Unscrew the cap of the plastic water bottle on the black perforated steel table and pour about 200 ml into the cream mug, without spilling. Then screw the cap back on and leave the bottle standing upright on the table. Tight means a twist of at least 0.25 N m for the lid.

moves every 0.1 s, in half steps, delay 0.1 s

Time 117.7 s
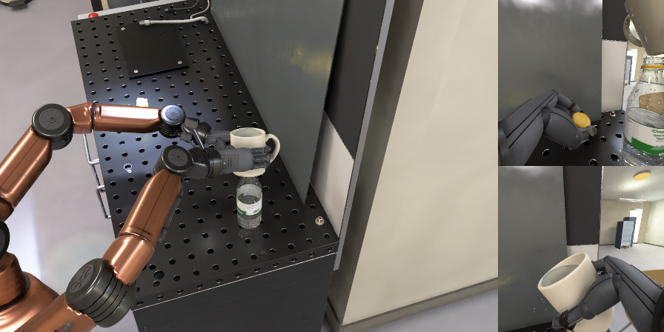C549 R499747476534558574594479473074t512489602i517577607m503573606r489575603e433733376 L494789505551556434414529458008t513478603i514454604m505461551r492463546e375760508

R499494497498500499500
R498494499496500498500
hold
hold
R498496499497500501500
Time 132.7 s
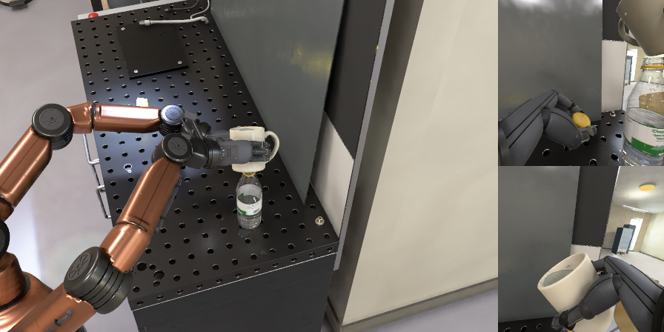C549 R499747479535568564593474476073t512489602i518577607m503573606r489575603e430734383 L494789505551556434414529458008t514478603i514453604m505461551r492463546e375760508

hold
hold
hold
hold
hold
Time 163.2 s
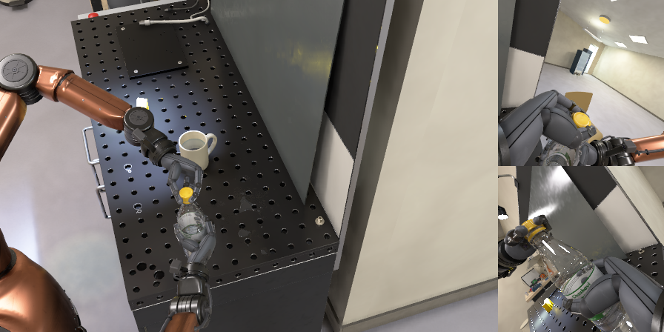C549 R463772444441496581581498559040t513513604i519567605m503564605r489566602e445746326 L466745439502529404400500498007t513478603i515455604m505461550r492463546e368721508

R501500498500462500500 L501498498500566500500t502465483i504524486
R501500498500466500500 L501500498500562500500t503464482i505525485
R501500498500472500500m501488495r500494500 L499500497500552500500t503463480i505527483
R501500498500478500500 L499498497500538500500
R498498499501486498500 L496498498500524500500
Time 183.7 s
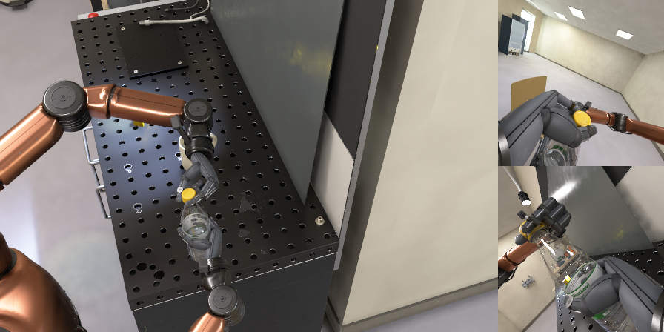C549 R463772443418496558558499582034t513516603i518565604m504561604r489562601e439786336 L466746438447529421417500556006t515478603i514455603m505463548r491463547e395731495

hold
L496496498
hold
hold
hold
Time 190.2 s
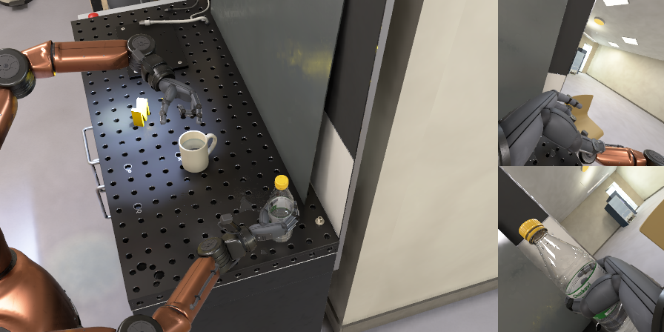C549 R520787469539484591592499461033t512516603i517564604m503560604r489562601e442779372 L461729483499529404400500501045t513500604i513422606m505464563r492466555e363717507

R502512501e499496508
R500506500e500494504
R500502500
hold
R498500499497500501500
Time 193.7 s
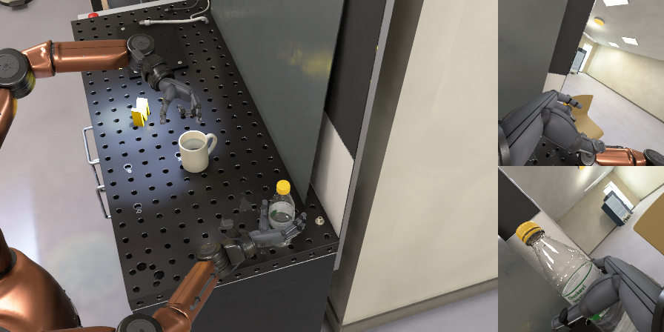C549 R520792467540487591592501460081t513488603i517590603m503589605r489589602e442779373 L461729483499529404400500501045t513500604i513422606m505464563r492466555e363716507

R493496486r500501500
R488496476
R484494465
R480490455
R476484449
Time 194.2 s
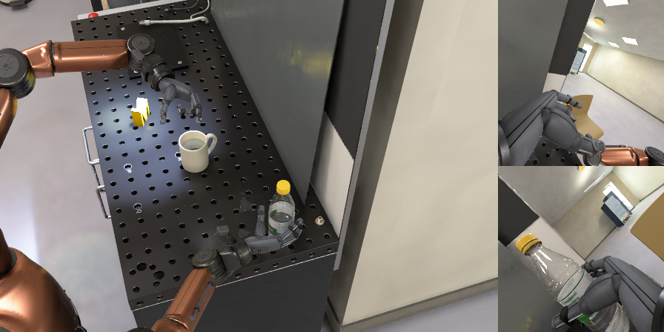C549 R517791461540487591592501460081t513489603i517589604m503590605r489590602e444779365 L461729483499529404400500501045t513500604i513422606m505464563r492466555e363716507

R476474444
R476466444
R478464450
R480466455
R484474470
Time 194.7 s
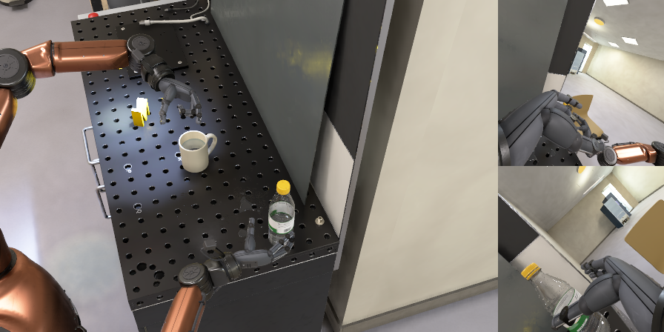C549 R510783446540487591592501460081t513489603i517589604m503590605r489590602e445775346 L461729483499529404400500501045t513500604i513422606m505464563r492466555e363716507

R491484481
hold
R499496497
R500498500
hold
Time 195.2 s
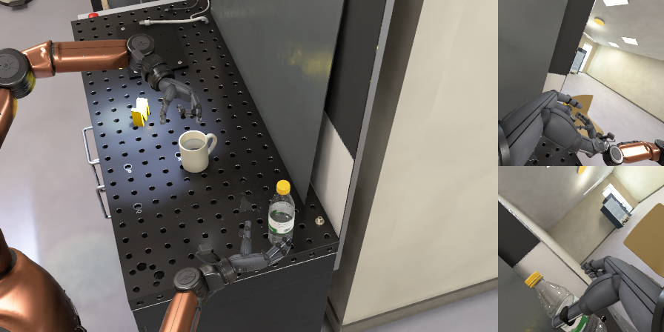C549 R509780443540487591592501460081t513489603i517589604m503590605r489590602e445773340 L461729483499529404400500501045t513500604i513422606m505464563r492466555e363716507

hold
hold
hold
hold
hold
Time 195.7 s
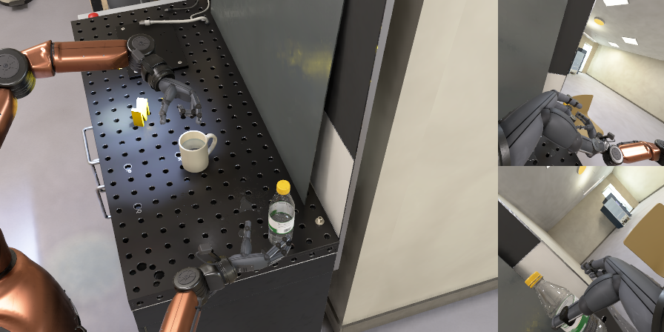C549 R509780443540487591592501460081t513489603i517589604m503590605r489590602e445773340 L461729483499529404400500501045t513500604i513422606m505464563r492466555e363716507

hold
hold
hold
hold
hold
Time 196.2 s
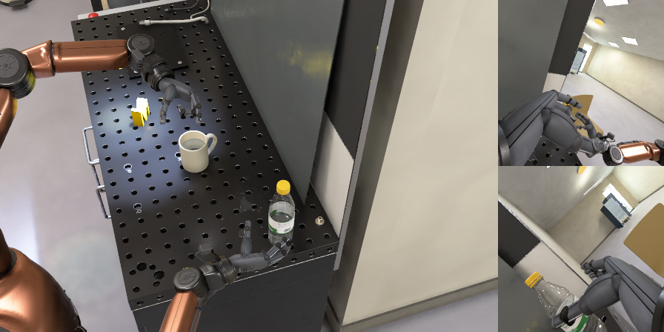C549 R509780443540487591592501460081t513489603i517589604m503590605r489590602e445773341 L461729483499529404400500501045t513500604i513422606m505464563r492466555e363716507

hold
hold
hold
hold
hold
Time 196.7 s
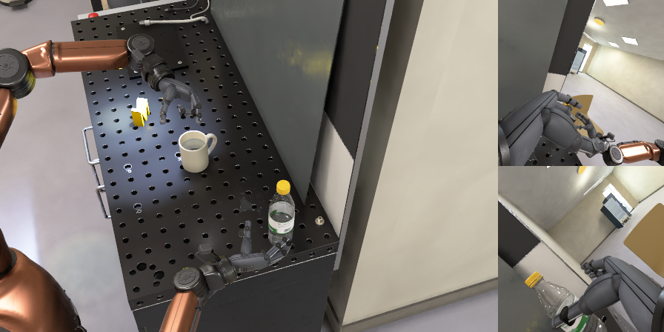C549 R509780443540487591592501460081t513489603i517589604m503590605r489590602e445773341 L461729483499529404400500501045t513500604i513422606m505464563r492466555e363716507

done
